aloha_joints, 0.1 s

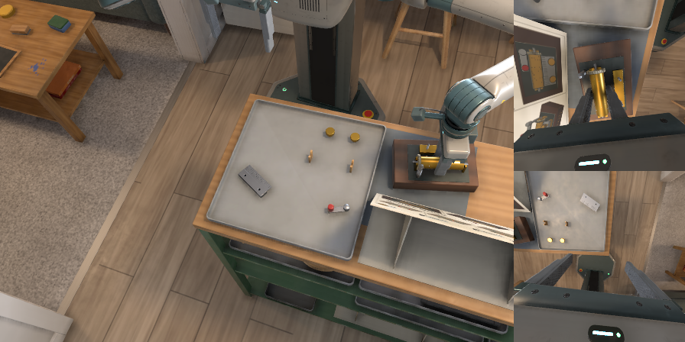R joints 111 11 -63 100 -62 115 -79, 442 11 1185, 0 0 -100, 0 -100 0, 128. L joints 84 85 -76 117 93 -98 -39, 442 517 917, 0 0 -100, -95 -32 0, 32. Torso joints 613. Camera 1069 470 1955, -37 -31 -87, -43 89 -14
[1.471, 1.483, -1.319, 2.037, 1.631, -1.711, -0.685, 0.25, 1.929, 0.188, -1.098, 1.748, -1.086, 2.001, -1.387, 1.00, 0.613]

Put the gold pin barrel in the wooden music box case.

[1.469, 1.483, -1.320, 2.035, 1.630, -1.708, -0.687, 0.36, 1.929, 0.187, -1.098, 1.747, -1.086, 2.001, -1.387, 1.00, 0.613]
